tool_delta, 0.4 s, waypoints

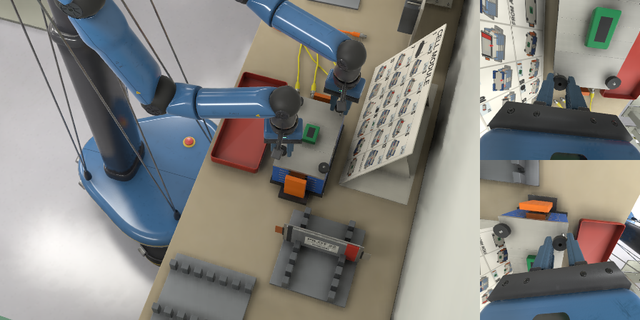R 86 1534 879, 0 100 0, -100 0 3, 28. L 248 1534 1013, 0 100 0, -92 0 38, 26. Base. Camera 1677, -1 87 48, 100 2 0

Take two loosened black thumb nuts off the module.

R502485500500500598472 L504517501500500600474 B500500500
